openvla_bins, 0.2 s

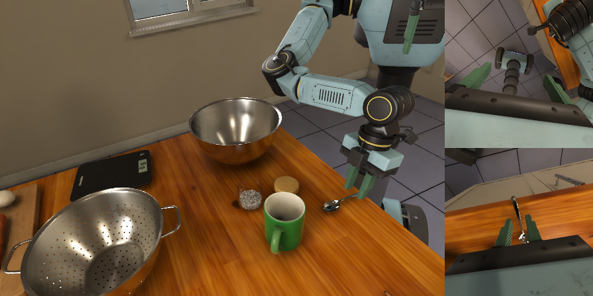R 311 95 641, -5 85 52, 43 49 -76, 28. L 436 -200 545, 11 81 58, -92 -14 36, 110. Camera 511, -11 -81 -58

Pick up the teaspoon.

128 131 130 128 128 128 64 128 128 128 128 128 128 255
